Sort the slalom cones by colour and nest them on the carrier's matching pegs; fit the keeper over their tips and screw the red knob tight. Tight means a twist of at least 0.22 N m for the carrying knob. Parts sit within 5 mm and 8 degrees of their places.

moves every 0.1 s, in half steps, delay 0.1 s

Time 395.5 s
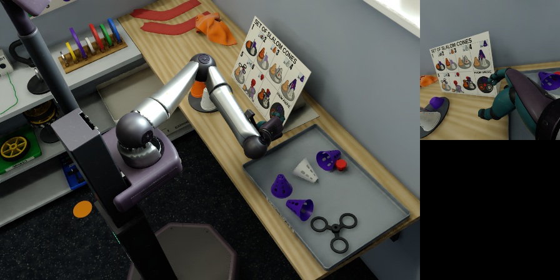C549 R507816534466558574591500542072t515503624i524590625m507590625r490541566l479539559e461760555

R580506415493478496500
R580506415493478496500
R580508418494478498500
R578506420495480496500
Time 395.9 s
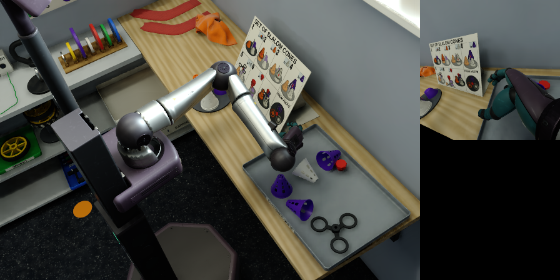C549 R521817519457562566584500554072t515503624i524590625m507590625r490541566l479539559e476760538

R577506421495480496500
R574506422494480495500
R569510428494480495500
R562516435495482496500
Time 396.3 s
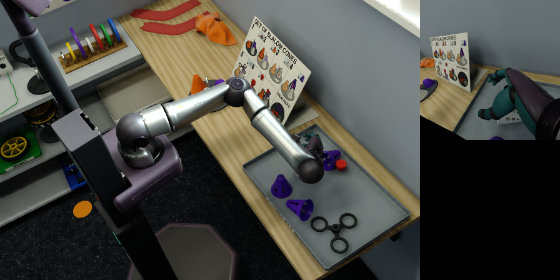C549 R534819505451565558576501564072t515503624i524590625m507590625r490541566l479539559e486763520

R552522447498486496500
R541528459498490496500e529450395
R528538471498494496500
R519540485
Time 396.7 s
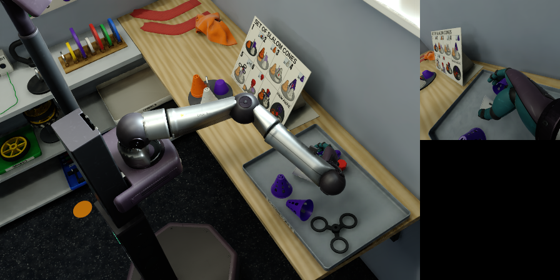C549 R542824497447566554572500570072t515503624i524590625m507590625r490541566l479539559e490759502

R508548494e508488448
R503546500
R502536501
R497532500
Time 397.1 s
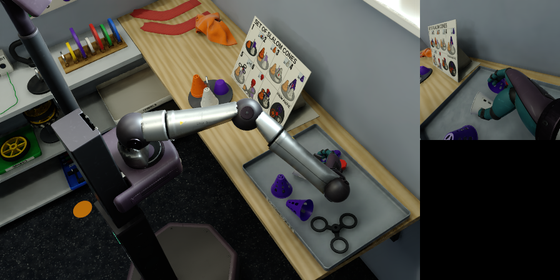C549 R544832496447566553571500570072t515503624i524590625m507590625r490541566l479539559e491759495

R497524500
R497516500
hold
hold
